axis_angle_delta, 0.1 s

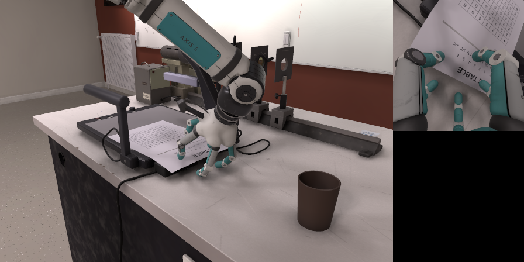R 322 -563 41, 41 41 -82, 49 -85 -18, 90, tips 0 -53 146, 50 -16 146, 31 43 146, -31 43 147, -50 -16 147. Camera -420 -603 379, 94 6 -35, 6 -100 -2

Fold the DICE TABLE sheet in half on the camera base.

position: 0.4 0.3 0.0; rotation: 0.12 0.02 0.99 0.5; gripper: 9.0; thumb: 0.0 0.0 0.0; index: 0.0 0.0 0.0; middle: 0.1 0.0 0.0; ring: 0.0 0.0 0.0; little: -0.1 0.0 0.0
